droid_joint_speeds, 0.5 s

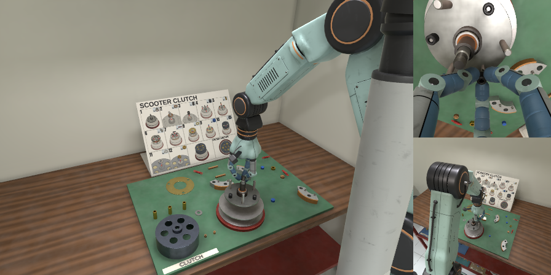R joints -8 16 115 -2 41 5, 412 60 131, 0 0 -100, 100 8 0, 7, tips 0 -12 146, 10 5 147, -10 6 146. Torso joints 280. Base. Camera -172 471 654, 79 -38 -48, -42 -91 1

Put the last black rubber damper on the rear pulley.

[0.00, 0.06, 0.01, 0.00, -0.07, 0.01, 1.00, 0.000, 0.000, 0.000, 0.000, 0.000, 0.000, 0.000, 0.000, 0.000, 0.000, 0.000, 0.000, 0.000]
